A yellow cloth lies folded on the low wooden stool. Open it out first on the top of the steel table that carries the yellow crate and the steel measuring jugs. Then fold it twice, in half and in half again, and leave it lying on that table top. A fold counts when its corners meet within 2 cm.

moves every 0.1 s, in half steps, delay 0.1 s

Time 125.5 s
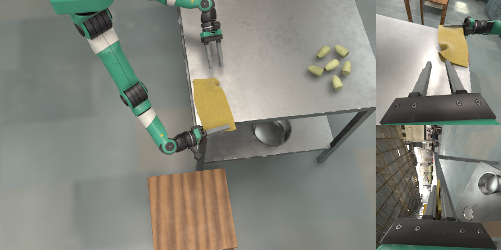C567 R544873409593510535490599496007e454831424 L533864471517554417408478467035e465824541

L500502455
L501506448
L503512455
L504518467
L504518479
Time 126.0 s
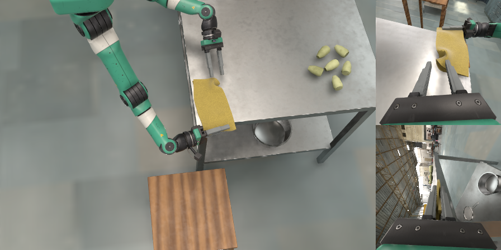C567 R544873409593510535490599496007e454831424 L533865461517554417408478467035e468820536

L504514487
L503508494
L501504499
L500502500500500500500
hold
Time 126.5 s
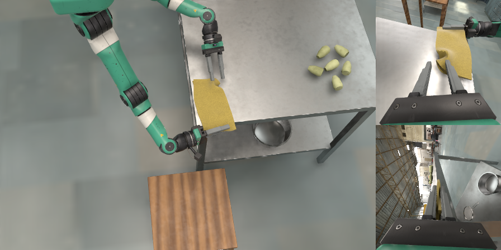C567 R544873409593510535490599496007e454831424 L534867459517554417408478467035e470816534

hold
L499500501500500500464
hold
hold
hold
hold
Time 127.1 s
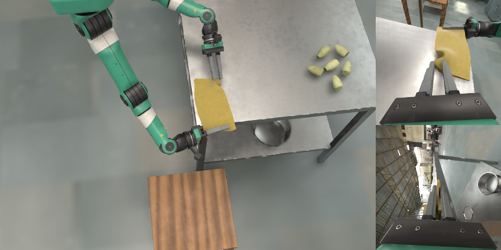C567 R544873409593510535490599496007e454831424 L534867459517554417408478467011e470816534

hold
hold
hold
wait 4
L501502501
L503502503499496507500
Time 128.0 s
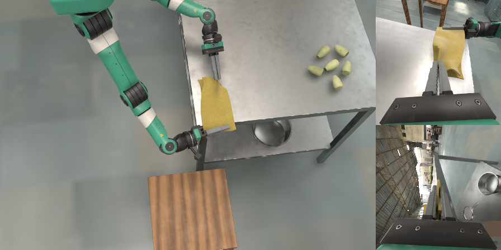C567 R544873409593510535490599496007e454831424 L534867459517553417408478467003e470816534

R499500499500502500500 L506502503499490513500
R500500497500504500500 L507502504497484520500
R500500494500506500500 L507504504494480523500
R500500494500506500500 L510504504494478525500
R500498494500506500500 L510502504494478525500
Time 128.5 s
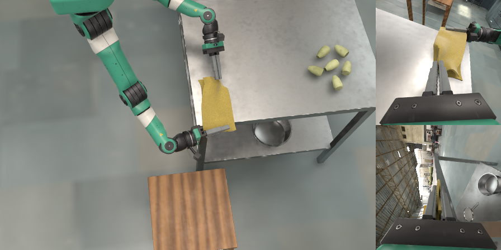C567 R544872408594510533490599496007e453832425 L535867460518553417414468460003e471815534

R500498494500506500500 L511502506496480527500
R501498493500506500500 L510502504494480525500
R500500494500506500500 L510502504494478525500
R500498494500506500500 L508504506494478525500
R500498494500506500500 L508504506496478527500
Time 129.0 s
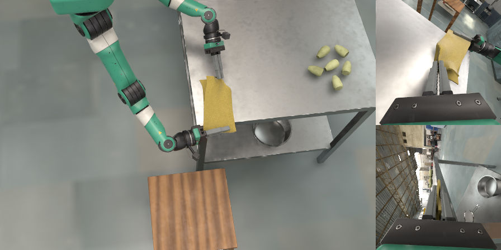C567 R544872407595510529490599497007e451834428 L537868461521553418429450450003e472814534

R500498494500506500500 L510502504494480525500
L510502504496482521500
R500498494500504500500 L507504504497486517500
L504504504500490511500
L504502504500494508500
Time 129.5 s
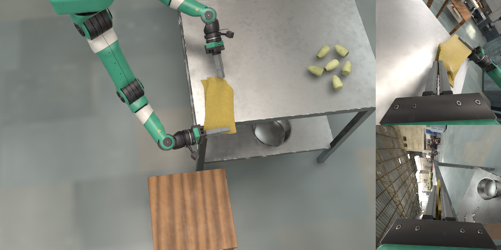C567 R544872406596511525490599497007e450836430 L539868462523553419447436444003e472814534

R500500497
hold
hold
hold
L500500500500500500500
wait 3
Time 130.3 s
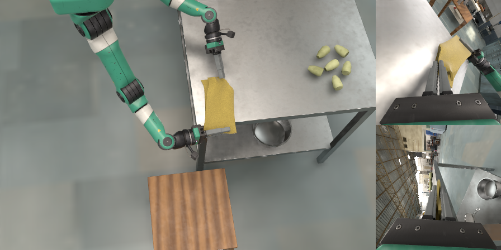C567 R544872406596511524490599497007e450836430 L539868462523553419452434443003e473813534

L501500501500500500515
hold
hold
L499500499
hold
hold
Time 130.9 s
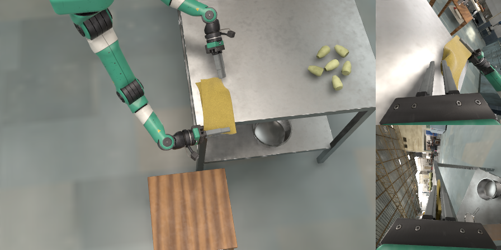C567 R544872405596511524490599497007e450836430 L539868462523553419452434443018e473813534

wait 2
L510498513501500499500
L517496528
L520492548
L514488557501500499500
L503486551504506490500
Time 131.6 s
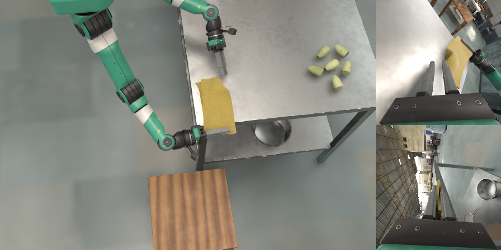C567 R544872405596511524490599497007e450836430 L541868466523554419451434442018e474813536

L494486537506512480500
L490488521507516470500
L487490513508520466500
L486490508508520466500
L486490508508520466500
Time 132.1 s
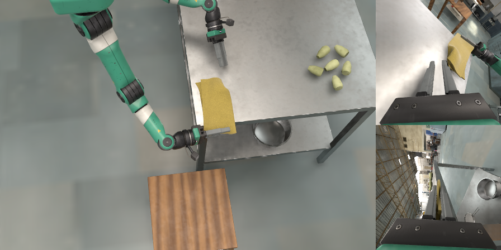C567 R544872405596511524490599497007e450836430 L540864474525554420434448445018e467822542

L486488508508520466500
L484490510510522465500
L486490508510522465500
L484490507511522466500
L486490508510520467500
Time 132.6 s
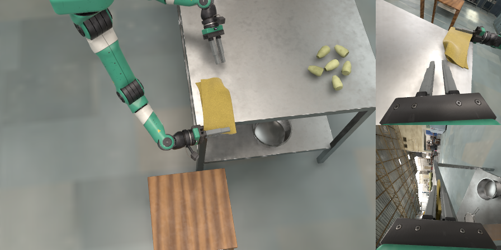C567 R544872405596511524490599497007e450836430 L537862476526554420417470453018e463826543

L486490508510520467500
L487492507507518470500
L489492506506514477500
L493494504504510484500
L494498503503506489500
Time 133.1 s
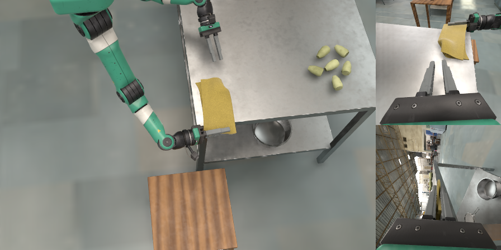C567 R544872405596511524490599497007e450836430 L534860478527553420407495464018e459829544

L499498501501504493500
hold
hold
L500500500
hold
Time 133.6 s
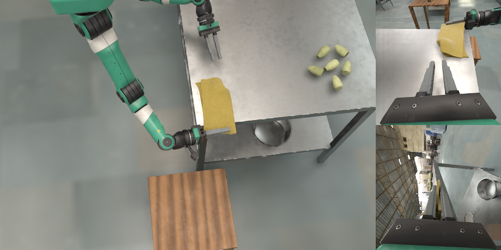C567 R544872405596511524490599497007e450836430 L533860478528553420405500467018e458830545

R500498500
R500492497492500497500
R500482497483500494500
R499472496473500490500
R500466497466500489500
R501462496460500486500
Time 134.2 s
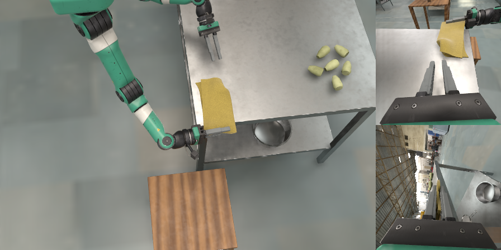C567 R544869405597510524493599488007e449837431 L533860478528553420405500467018e458830545

R501460496459500487500
R500458494459500487500
R500458494459498487500
R500456494459498487500
R500452494458500489500
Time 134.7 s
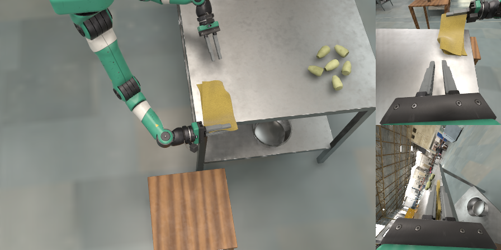C567 R544861404597507521502591459007e446838434 L533860478528553420405500467018e458830545

R500448494458500492500
R501448496458500494500
R503446494458500494500
R501446493458500494500
R500446494458502494500
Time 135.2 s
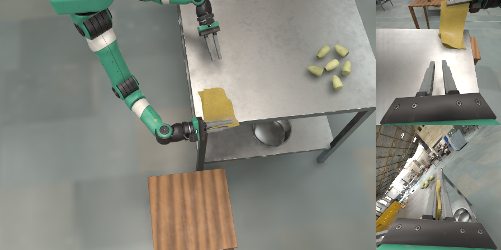C567 R544849403598507519508572431007e444839436 L533860478528553420405500467018e458830545

R500446494458502494500
R501446493458500494500
R501444490459500493500
R500434483458500492500
R501426479458500492500
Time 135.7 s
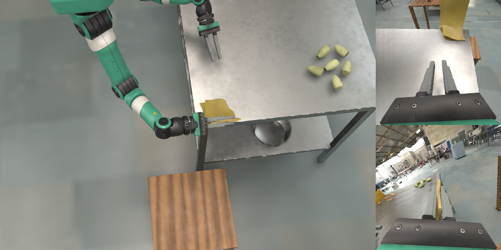C567 R544836401598508516511543410007e445839436 L533860478528553420405500467018e458830545

R503422475456500493500
R504424467458500492500
R506432455458500492500
R506450441460502492500
R506500443472502494500
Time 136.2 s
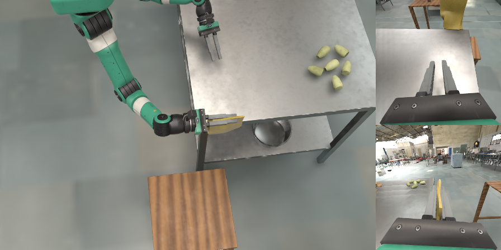C567 R545821395599507513512514402007e448836430 L533860478528553420405500467018e458830545

R504556459484500496500
R500598477
R500614489
R500618497
R501618499499502501500
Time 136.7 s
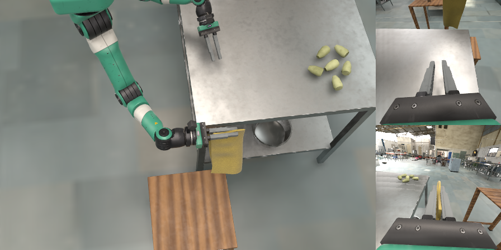C567 R546832386599505513513501401007e449834426 L533860478528553420405500467018e458830545

R500602500
R500582500
R500558497
R500540497
R500522500
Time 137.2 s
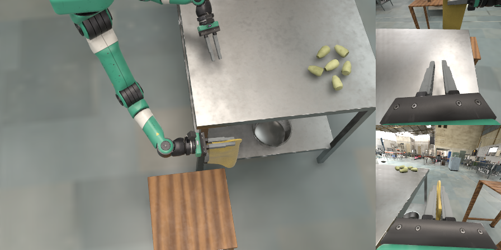C567 R546853386599505512512500401007e450833425 L533860478528553420405500467018e458830545

R500510500
hold
hold
hold
hold
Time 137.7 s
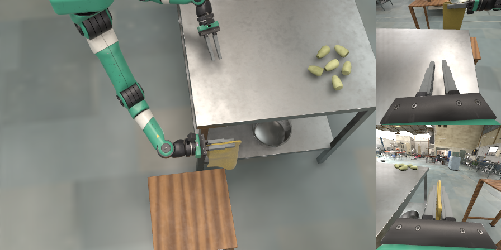C567 R546856386599505512512500401007e451832424 L533860478528553420405500467018e458830545

hold
hold
hold
hold
hold
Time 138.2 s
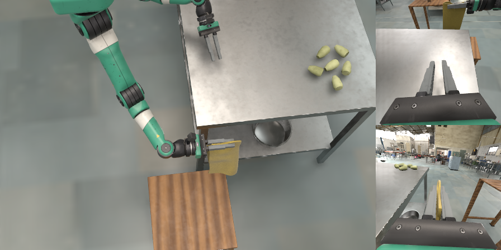C567 R546856386599505512512500401007e451832424 L533860478528553420405500467018e458830545

hold
hold
hold
hold
hold
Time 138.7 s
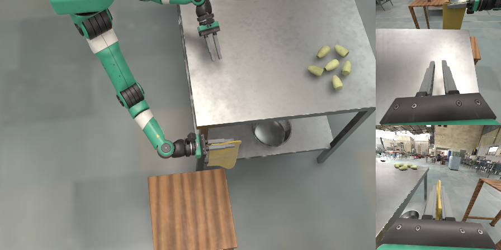C567 R546856386599505512512500401007e451832424 L533860478528553420405500467018e458830545

hold
hold
hold
hold
hold
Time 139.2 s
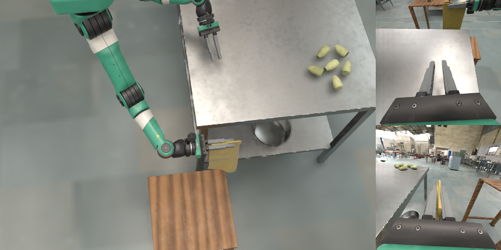C567 R546856386599505512512500401007e451832424 L533860478528553420405500467018e458830545

hold
hold
hold
hold
hold
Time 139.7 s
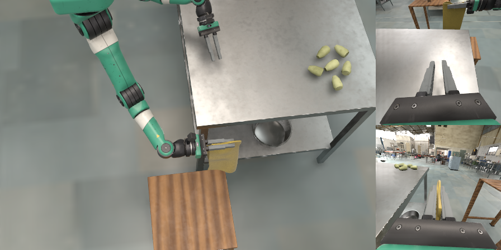C567 R546856386599505512512500401007e451832424 L533860478528553420405500467018e458830545

R499504518494500500500 L497496508
R497508540489500500500 L493492516500498500500
R493514566483500500500 L489486525
R492516582482500501500 L486484531500496500500
R490512589480500500500 L486480534500496500500
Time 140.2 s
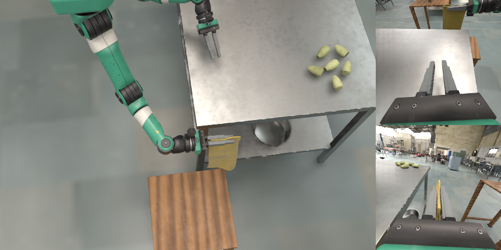C567 R545858393599506511512493401007e446838433 L532858481529553420406500466018e456832547

R490506592482500499500 L484480535500496500500
R490502592484500499500 L484480535500496500500
R490500592486500497500 L484480533
R490500592489500497500 L486480534500496500500
R489500593490498499500 L486480534
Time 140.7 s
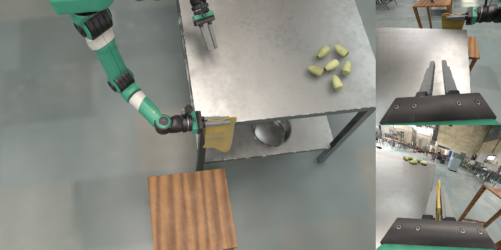C567 R543859412599508510511482402007e438843446 L529854488531553421407500463018e452835549

R490500595 L484480535500496500500
R490500595497500500500 L483480534
R492500593 L484482533499496501500
R489502593500500500500 L486480534499496501500
R490506592500500503500 L486482534500496500500
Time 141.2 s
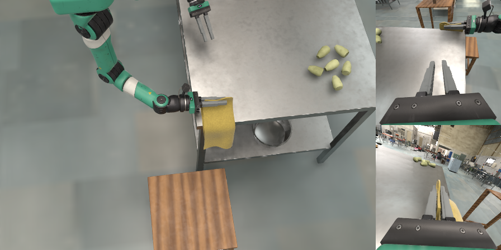C567 R541859433599508510511477403007e427845457 L525849496533553422408500461018e449837552

R492506591500500506500 L486480534500496500500
R492506579 L487484530
R493504564500500503500 L490486524500498500500
R496504544 L493490516
R497504531499500501500 L496494510
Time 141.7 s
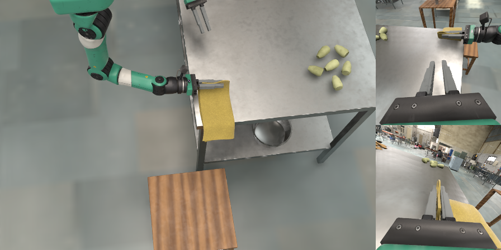C567 R538860452599511509511478403007e418844460 L522846503536553423409500458018e446838555

hold
L500498503
R499498501500498500500
R500498500
R500500500
